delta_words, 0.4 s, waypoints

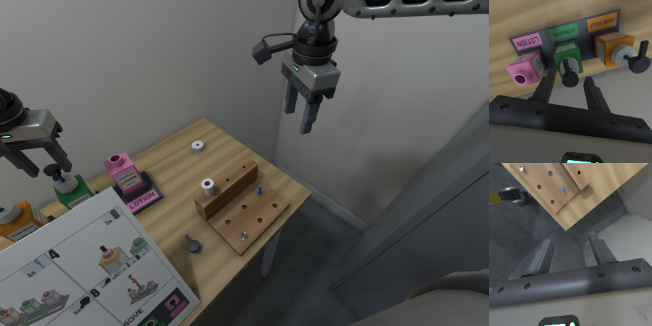R 110 283 375, 0 100 0, -31 0 95, 60. L -393 343 289, -7 100 1, -96 -6 -27, 48. Base. Head -17 49. Camera 537, 0 75 66, 100 0 0

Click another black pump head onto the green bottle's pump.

R right 0 L right 1 up 8 near 1 tipright 3 B500500500
